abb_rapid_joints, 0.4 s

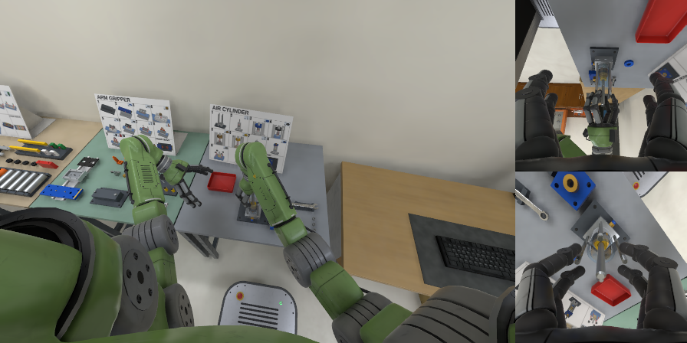R joints -37 4 49 57 124 143 25, 458 82 160, 0 0 -100, -71 70 0, 50, tips 18 -33 146, 18 32 147, -18 33 146, -18 -33 146. L joints 34 -12 79 32 142 165 -96, 449 281 201, 0 -65 -76, 100 0 0, 126, tips 18 74 147, 18 -74 147, -18 -74 147, -18 74 147. Torso joints 812. Base. Camera 106 13 829, 58 8 -81, 14 -99 0
T_ROB_R: MoveAbsJ [-36.6,4.1,49.1,57.4,123.7,142.9,25.1], vmax, fine, tool0;
T_ROB_R: g_MoveTo 49.6;
T_ROB_R: Set_thumb [18.4,-33.2,146.5];
T_ROB_R: Set_index [18.4,32.3,146.6];
T_ROB_R: Set_middle [-18.4,32.7,146.5];
T_ROB_R: Set_ring [-18.4,-32.8,146.5];
T_ROB_L: MoveAbsJ [33.5,-11.9,79.3,31.8,142.2,165.1,-96.5], vmax, fine, tool0;
T_ROB_L: g_MoveTo 126.1;
T_ROB_L: Set_thumb [18.4,74.0,146.6];
T_ROB_L: Set_index [18.4,-74.1,146.5];
T_ROB_L: Set_middle [-18.4,-74.1,146.5];
T_ROB_L: Set_ring [-18.4,74.1,146.5];
Set_torso [812.2];
Set_base [0.0,0.0,0.0];

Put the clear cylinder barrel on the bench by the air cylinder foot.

T_ROB_R: MoveAbsJ [-36.7,4.7,46.0,58.4,125.9,139.9,27.5], vmax, fine, tool0;
T_ROB_R: g_MoveTo 50.2;
T_ROB_R: Set_thumb [18.4,-33.5,146.5];
T_ROB_R: Set_index [18.4,32.5,146.8];
T_ROB_R: Set_middle [-18.4,33.3,146.5];
T_ROB_R: Set_ring [-18.4,-33.4,146.6];
Set_base [0.0,0.1,0.0];
